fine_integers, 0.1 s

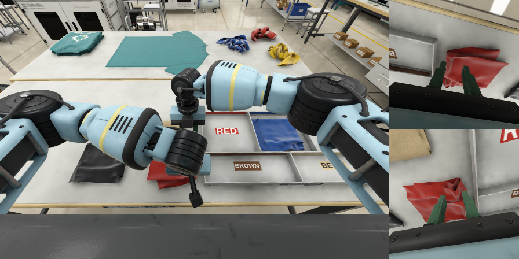R 490 22 900, -17 0 -99, 0 -100 0, 34. L 352 16 899, 22 0 -97, 0 100 0, 34. Base. Head 0 52. Camera 161 0 1361, 62 0 -79, 0 -100 0
49044,2162,89983,-31297,-7,2665,3367,35208,1579,89900,-25,29170,6,3376,0,0,0,3,9080

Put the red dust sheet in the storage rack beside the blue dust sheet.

48944,2113,89233,-31297,-6,2667,3367,35364,1581,89250,-26,29213,6,3376,-1,-13,0,-9,9071
